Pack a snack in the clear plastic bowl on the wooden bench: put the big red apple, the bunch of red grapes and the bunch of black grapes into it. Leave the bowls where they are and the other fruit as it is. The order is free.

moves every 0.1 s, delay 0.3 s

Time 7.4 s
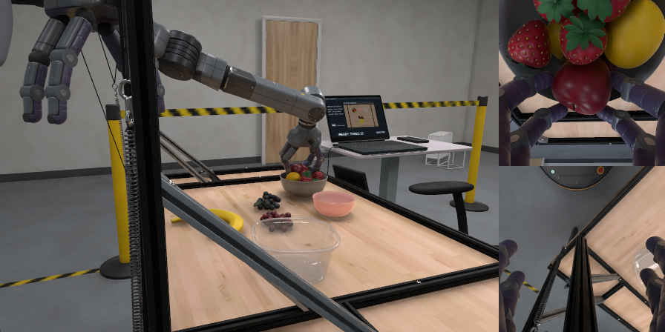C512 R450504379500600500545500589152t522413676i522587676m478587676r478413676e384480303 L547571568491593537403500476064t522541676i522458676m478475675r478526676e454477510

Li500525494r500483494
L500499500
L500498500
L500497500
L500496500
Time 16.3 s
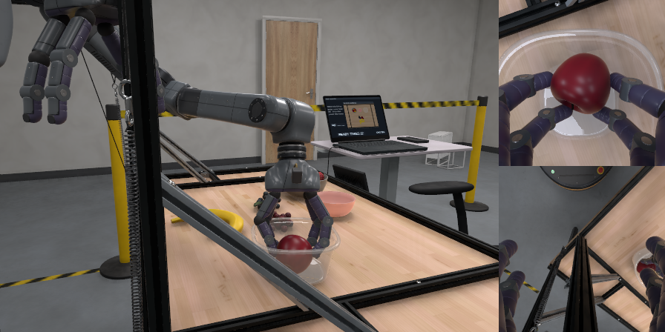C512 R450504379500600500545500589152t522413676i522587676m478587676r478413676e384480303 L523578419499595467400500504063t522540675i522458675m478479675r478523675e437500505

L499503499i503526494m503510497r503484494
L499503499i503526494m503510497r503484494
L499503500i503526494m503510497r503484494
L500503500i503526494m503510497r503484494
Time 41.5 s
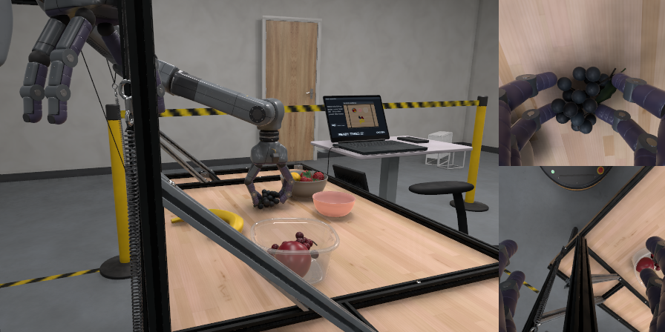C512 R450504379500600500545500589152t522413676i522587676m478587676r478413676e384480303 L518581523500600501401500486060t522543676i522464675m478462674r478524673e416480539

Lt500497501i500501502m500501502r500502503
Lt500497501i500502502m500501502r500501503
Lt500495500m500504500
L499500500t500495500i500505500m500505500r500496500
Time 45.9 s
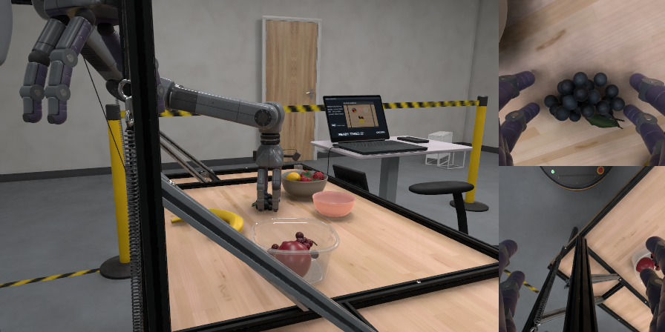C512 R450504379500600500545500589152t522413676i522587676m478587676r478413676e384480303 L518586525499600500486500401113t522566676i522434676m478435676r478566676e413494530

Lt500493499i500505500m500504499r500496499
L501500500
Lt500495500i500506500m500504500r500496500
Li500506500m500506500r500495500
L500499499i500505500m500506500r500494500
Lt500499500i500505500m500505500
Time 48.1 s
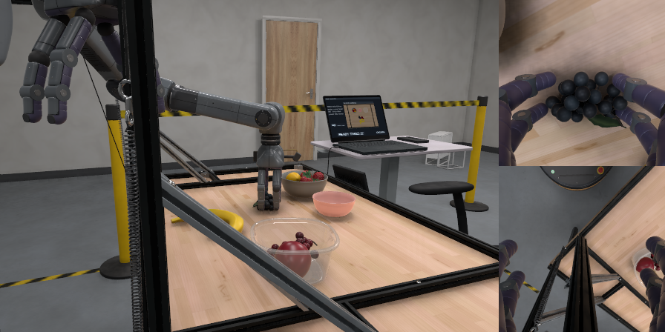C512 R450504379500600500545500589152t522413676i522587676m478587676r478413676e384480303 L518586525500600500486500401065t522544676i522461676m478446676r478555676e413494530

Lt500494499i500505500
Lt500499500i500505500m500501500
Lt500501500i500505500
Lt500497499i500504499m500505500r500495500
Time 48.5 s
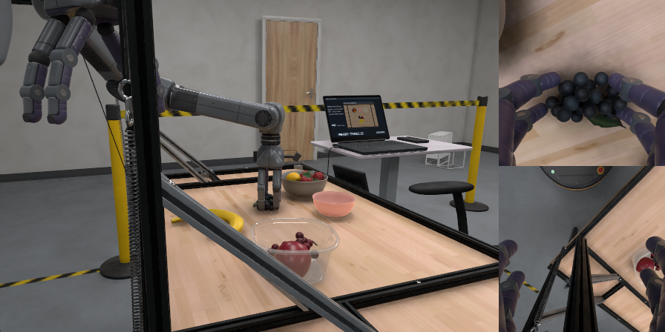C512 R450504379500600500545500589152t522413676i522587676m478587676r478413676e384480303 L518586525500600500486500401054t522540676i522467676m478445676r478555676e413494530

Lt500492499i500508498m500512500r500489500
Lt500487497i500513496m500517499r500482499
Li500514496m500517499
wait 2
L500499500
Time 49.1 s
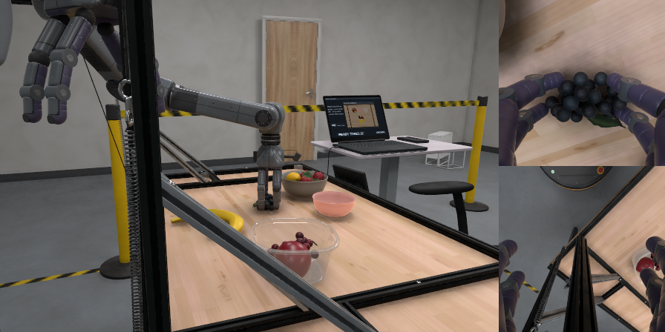C512 R450504379500600500545500589152t522413676i522587676m478587676r478413676e384480303 L518586525500600500486500401049t522538675i522470676m478447676r478552676e413494530

L500498500
L500496500
L500495499
L501494499
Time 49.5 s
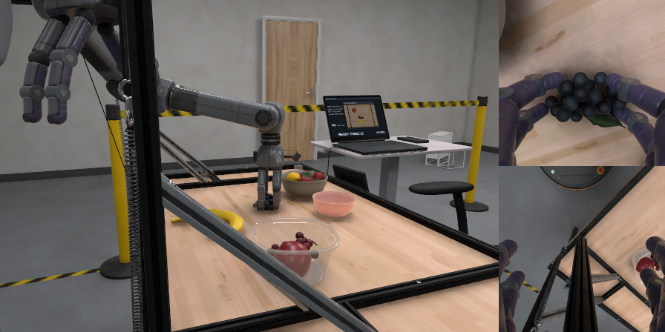C512 R450504379500600500545500589152t522413676i522587676m478587676r478413676e384480303 L518585525500600500486500401049t522537675i522470676m478447676r478552676e413494530

L501493499
L501492499
L500492499
L500492499
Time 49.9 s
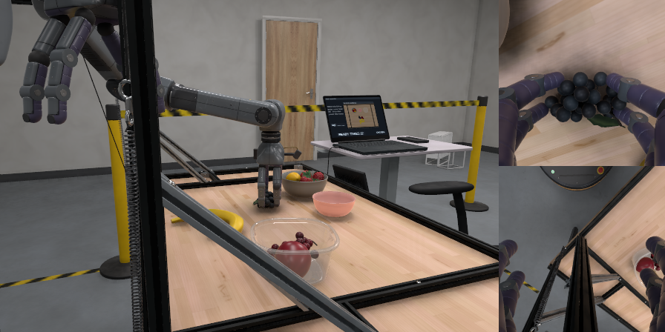C512 R450504379500600500545500589152t522413676i522587676m478587676r478413676e384480303 L519583525500600500486500401049t522537675i522470676m478447676r478552676e413493530

L500493499
L500496499
hold
hold
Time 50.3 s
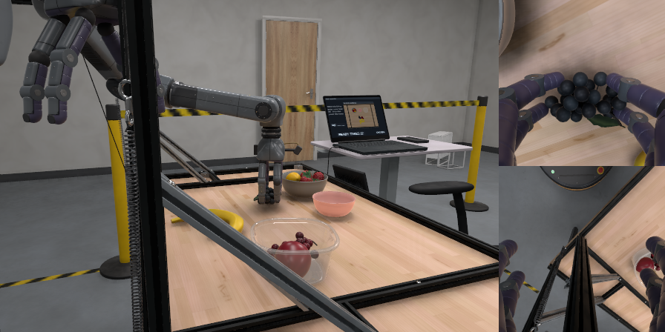C512 R450504379500600500545500589152t522413676i522587676m478587676r478413676e384480303 L519580524500600500486500401049t522537675i522470676m478447676r478552676e413492531

L500497499
L501493498
L502489495
L502486491
L503483486
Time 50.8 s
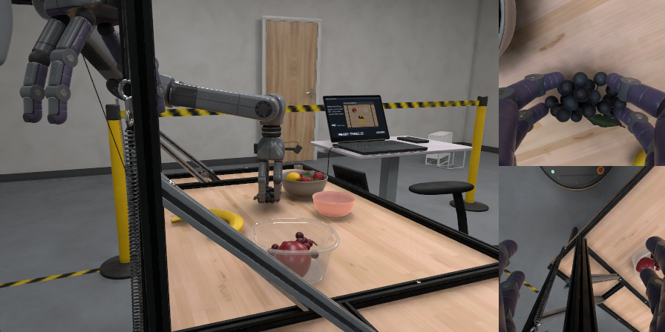C512 R450504379500600500545500589152t522413676i522587676m478587676r478413676e384480303 L519579524500600500486500401049t522537675i522470676m478447676r478552676e413492531

L505482481499499501500
L506481476
L505482471499499501500
L504484468499498501500e510500496
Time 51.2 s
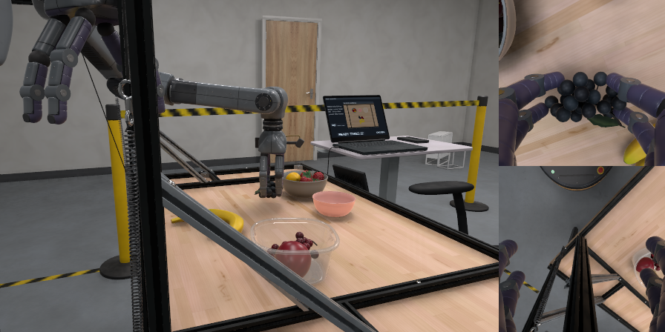C512 R450504379500600500545500589152t522413676i522587676m478587676r478413676e384480303 L520572519500600500486500401049t522537675i522470676m478447676r478552676e414492531

L505486468498498501500
L506487468498499501500
L506488466498498501500
L505489466498498501500
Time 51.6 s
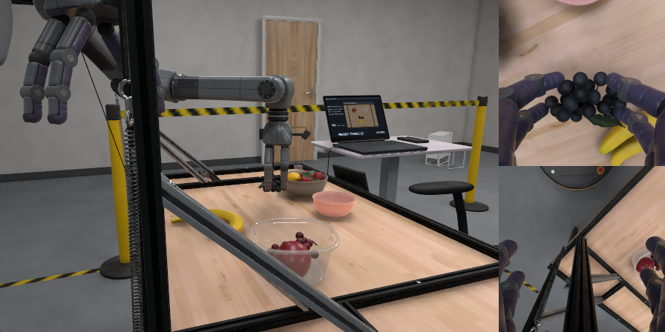C512 R450504379500600500545500589152t522413676i522587676m478587676r478413676e384480303 L523565506498600499489498401049t522537675i522470676m478447676r478552676e418492529

L504489466498498501500
L504489466498498502500
L504490466498498501500
L504492466498498501500
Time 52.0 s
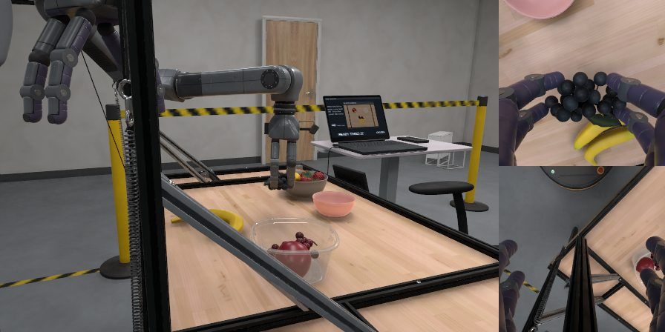C512 R450504379500600500545500589152t522413676i522587676m478587676r478413676e384480303 L525560491497600496492496400049t522537675i522470676m478447676r478552676e423494524

L504494467498498501500
L504494467498498501500
L503495466498498501500e512504485
L503496466498498501500
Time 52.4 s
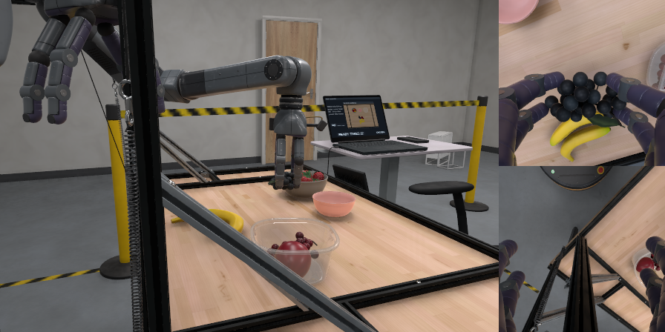C512 R450504379500600500545500589152t522413676i522587676m478587676r478413676e384480303 L527556476495600493495493400049t522537675i522470676m478447676r478552676e429497517

L503497465498498501500
L503498465498498501500
L503499465498498501500
L503500465498498501500
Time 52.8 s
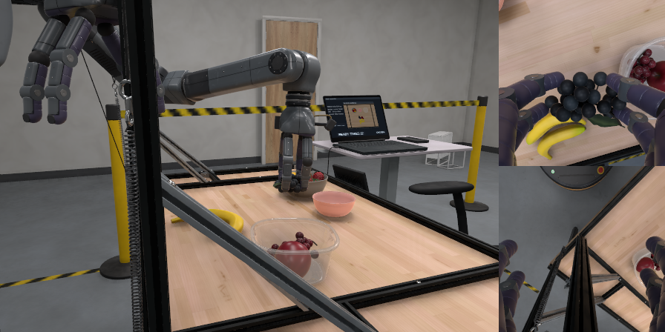C512 R450504379500600500545500589152t522413676i522587676m478587676r478413676e384480303 L528554461494599491498490400049t522537675i522470676m478447676r478552676e434499510

L504500464498498500500
L504502465498498500500
L502503465498498501500
L502506465
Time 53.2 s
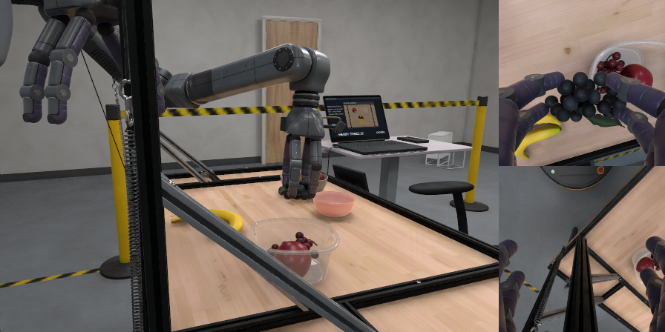C512 R450504379500600500545500589152t522413676i522587676m478587676r478413676e384480303 L530554445492599488502488401049t522537675i522470676m478447676r478552676e439502500

L502509466499499500500e508501480
L501512473499499500500t500491499
L500514482499499500500
L500514490
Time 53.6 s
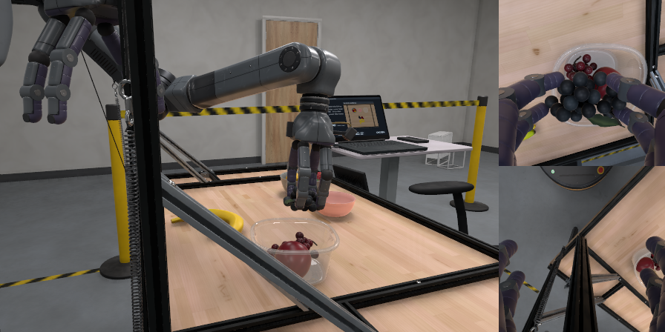C512 R450504379500600500545500589152t522413676i522587676m478587676r478413676e384480303 L531556430491599486504486401049t522537675i522470676m478447676r478552676e443503490

L500511496
L499506499
hold
L500499500
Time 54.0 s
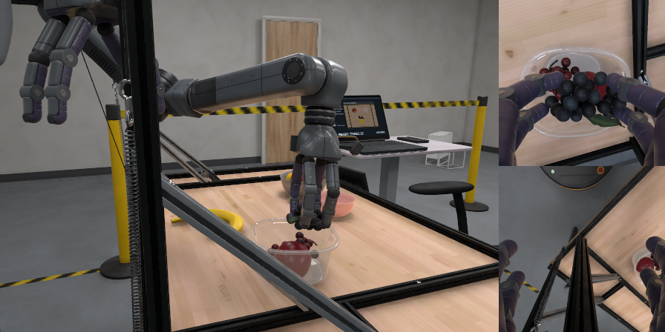C512 R450504379500600500545500589152t522413676i522587676m478587676r478413676e384480303 L531562422491598485505485401049t522538676i522470676m478447676r478552676e443503486

hold
hold
hold
L499501500
L499503500
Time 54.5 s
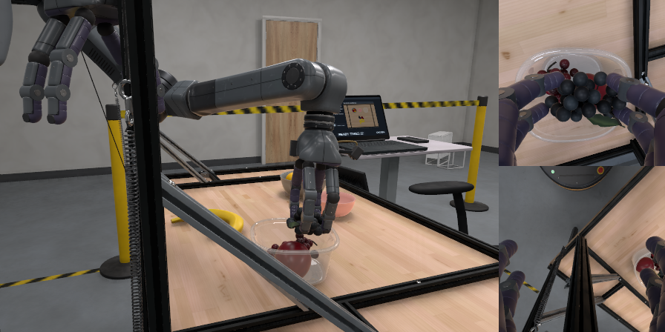C512 R450504379500600500545500589152t522413676i522587676m478587676r478413676e384480303 L531563422491598485505485401049t522537676i522470676m478447676r478552676e443504486

L499505500
L499505499
L499505499
L500505500
L500505501
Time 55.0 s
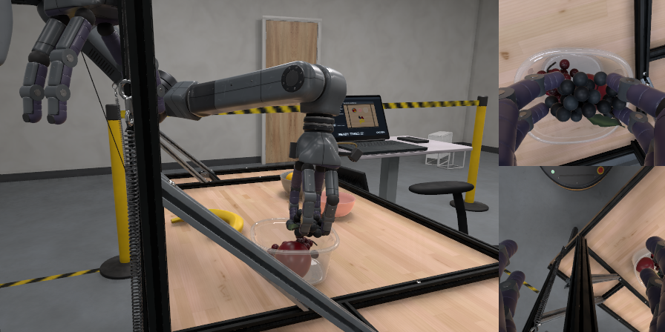C512 R450504379500600500545500589152t522413676i522587676m478587676r478413676e384480303 L531565422491598485505485401049t522537676i522470676m478447676r478552676e443504486

L499505500
L499505500
L499505500
L500504499
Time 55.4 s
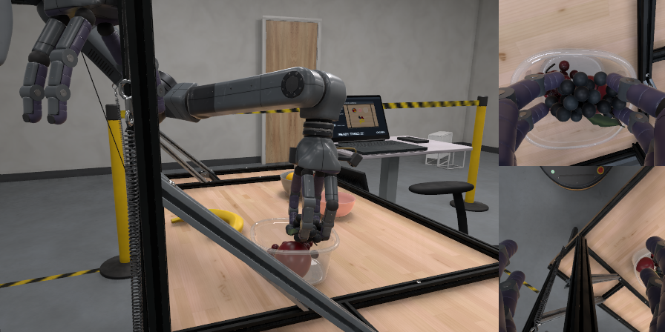C512 R450504379500600500545500589152t522413676i522587676m478587676r478413676e384480303 L531567422491598485505485401049t522537676i522470676m478447676r478552676e442504485

L500503499
L500502500
hold
hold
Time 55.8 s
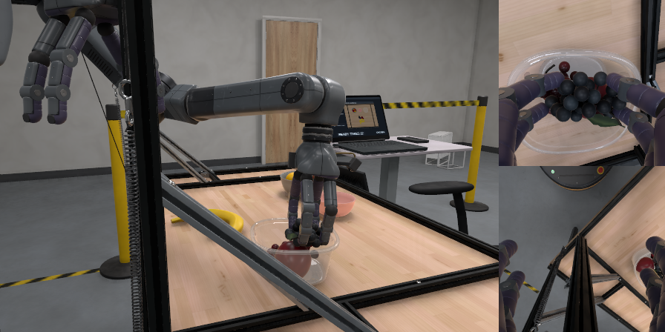C512 R450504379500600500545500589152t522413676i522587676m478587676r478413676e384480303 L531569422491598485505485401049t522537676i522470676m478447676r478552676e442505485

Lt500496499i500507498m500510499r500493499
Lt500509500i500495500m500493500r500507500
Lt500510501
Lt500511501m500493500r500507500
Lt500508500i500495500m500494500r500507500
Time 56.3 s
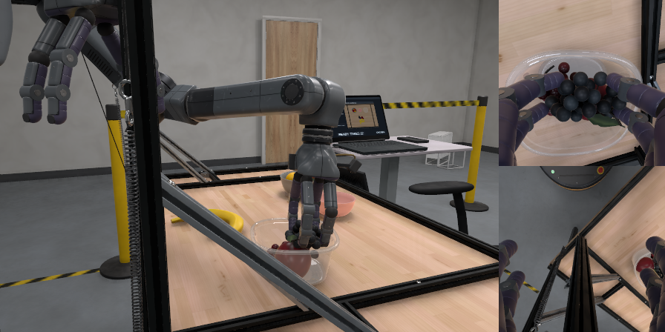C512 R450504379500600500545500589152t522413676i522587676m478587676r478413676e384480303 L531570422491598485505485401052t522539676i522469676m478447676r478553676e442505485

Lt500502499i500495500m500497500r500506500
Lt500498499i500495500m500499500
hold
Lt500497500m500499500
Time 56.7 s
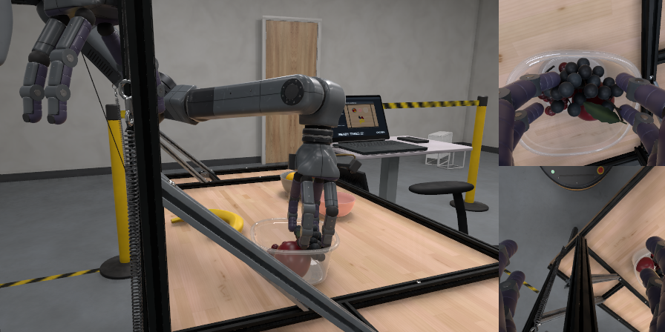C512 R450504379500600500545500589152t522413676i522587676m478587676r478413676e384480303 L531570422491598485505485401069t523551676i522463676m478439676r478562676e442505485

hold
Li500498500
Li500497501
Li500496501
hold
L500499500i500498500
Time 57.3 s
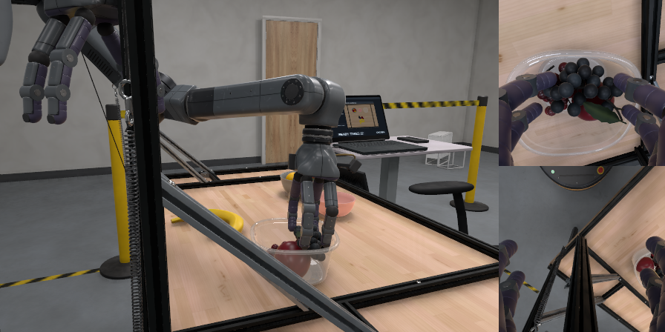C512 R450504379500600500545500589152t522413676i522587676m478587676r478413676e384480303 L531570422491598485505485401068t522547676i522460676m478438676r478564676e442505485

L500497500i500500499
L500495501i500501499
L500493501i500502499
L500491501i500501500
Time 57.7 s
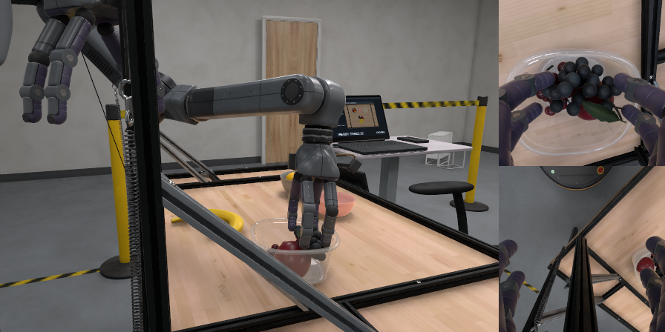C512 R450504379500600500545500589152t522413676i522587676m478587676r478413676e384480303 L531569422491598485505485401071t522547676i522457676m478438676r478564676e442505485

L501489502
L501487503
L501485503
L501484502
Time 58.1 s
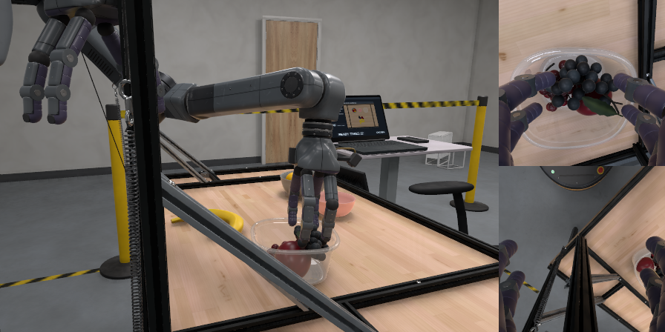C512 R450504379500600500545500589152t522413676i522587676m478587676r478413676e384480303 L531566423491598485505485401069t522547676i522459676m478438676r478564676e442504486

L502483502
L502484501
L501486501e504496503
L500492501
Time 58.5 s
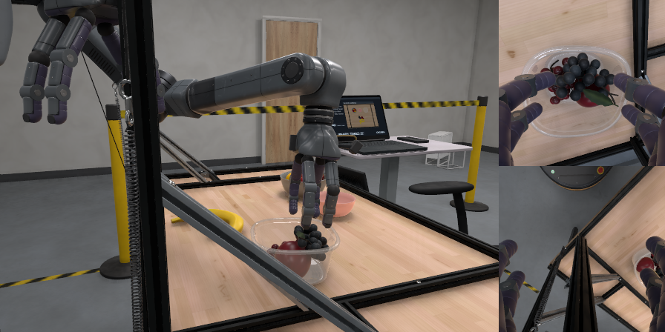C512 R450504379500600500545500589152t522413676i522587676m478587676r478413676e384480303 L532559424491598485505485401069t522547676i522459676m478438676r478564676e443503487

hold
hold
hold
L500494501t500513500i500481500m500502500r500496500
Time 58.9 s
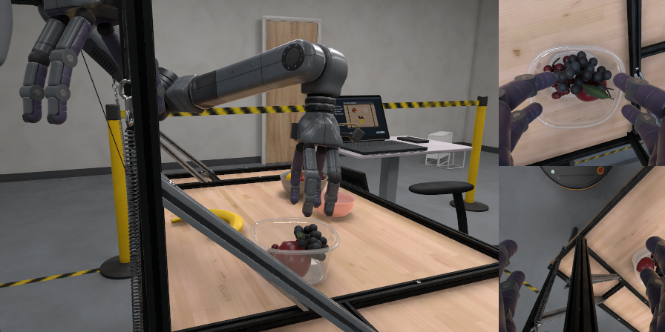C512 R450504379500600500545500589152t522413676i522587676m478587676r478413676e384480303 L532555424491598485505485401069t522547676i522459676m478438676r478564676e444502488

L499487503501501499500t500521500i500473500m500494500r500505500
L497480508502502499500t500525500i500468500m500485500r500513500
L495478512503502499500t500527500i500471500m500477500r500522500
L492477514504503498500t500520500i500478499m500480499r500520499
L490479516504504498500m500488499
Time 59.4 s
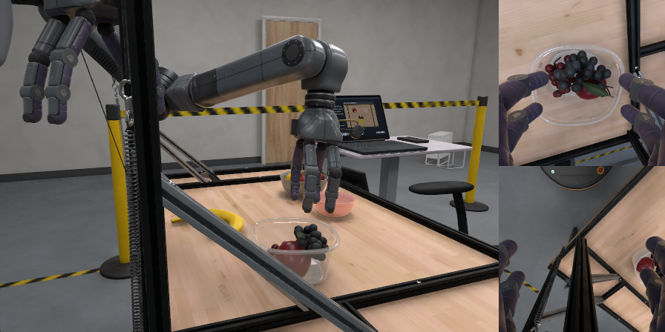C512 R450504379500600501545500589152t522413676i522587676m478587676r478413676e384480303 L532551425492599486504486401104t523562676i522439677m478436676r478565676e444502489

L488482518504504498500m500496500
L487486521504504498500t499502499i500499500r500501500e496490528
L487487522504504498500t499501500e499481538
L487488523504503498500t500501500e499476540
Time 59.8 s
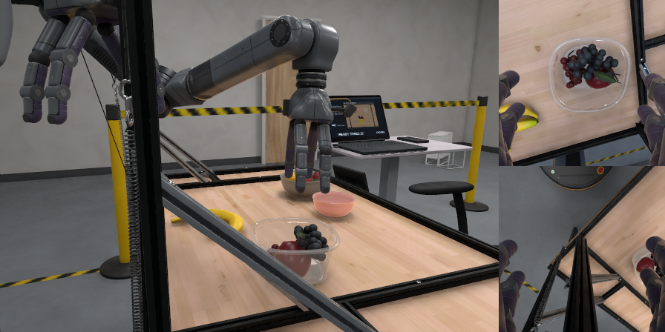C512 R450504379500600501545500589152t522413676i522587676m478587676r478413676e384480303 L528541432495599491499491400152t523586676i522413676m478413675r478587675e442501496

L487491522503503499500
L489493520502502499500e493488523
L492496515502501500500e495489518
L495498510501501500500e498489513
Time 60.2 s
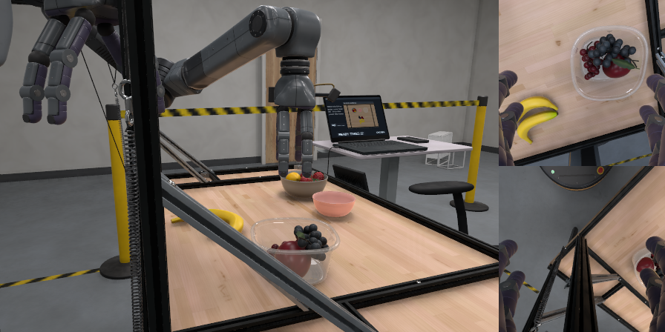C512 R450504379500600501545500589152t522413676i522587676m478587676r478413676e384480303 L522536442499600498493498400152t522588676i522412676m478413676r478588675e441493512

hold
L500500502
hold
hold
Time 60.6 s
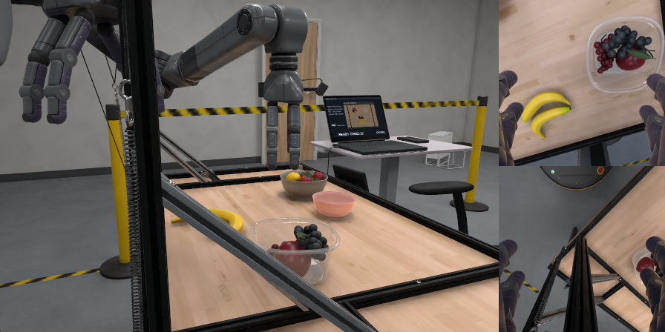C512 R450504379500600501545500589152t522413676i522587676m478587676r478413676e384480303 L519534448500600500491500400152t522588676i522412676m478413676r478588675e439489518

hold
hold
hold
hold
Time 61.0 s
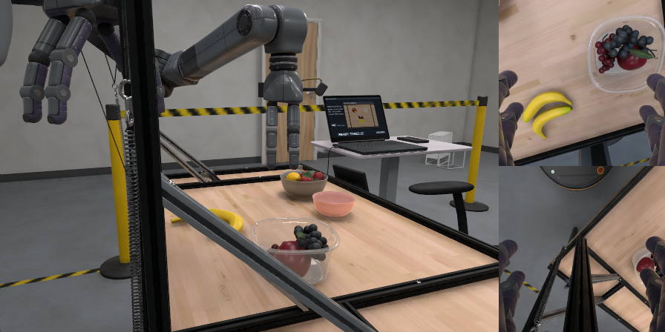C512 R450504379500600500545500589152t522413676i522587676m478587676r478413676e384480303 L520535448500600500491500400152t522588676i522412676m478413676r478588675e439489518

hold
hold
hold
hold
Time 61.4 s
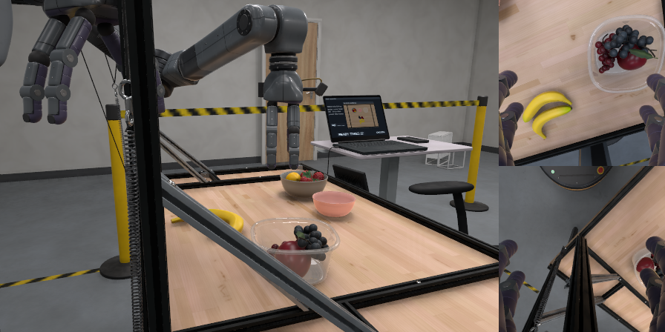C512 R450504379500600500545500589152t522413676i522587676m478587676r478413676e384480303 L520535448500600500491500400152t522588676i522412676m478413676r478588675e439489518

hold
hold
